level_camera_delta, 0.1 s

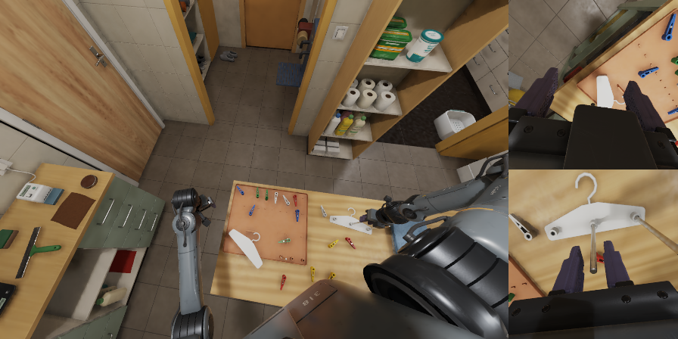R 565 886 116, 0 100 -1, 95 0 -30, 30. L -232 775 144, 0 100 0, 86 0 51, 94. Base. Camera 1042, 0 91 41, 100 0 0

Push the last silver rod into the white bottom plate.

R500486499 L500500500 B500500500
